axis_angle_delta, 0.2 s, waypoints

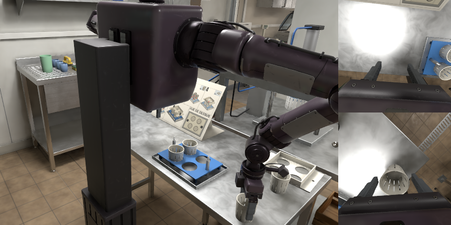R 217 -300 911, 0 0 -100, -71 -71 0, 90. L 291 292 1011, 0 0 -100, 1 -100 0, 70. Base. Camera -417 -620 1501, 61 69 -39, 76 -65 4

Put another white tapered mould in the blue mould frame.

right position: 0.1 0.0 0.0; gripper: 5.3
left position: 0.0 0.0 0.0
base: 0.0 0.0 0.0
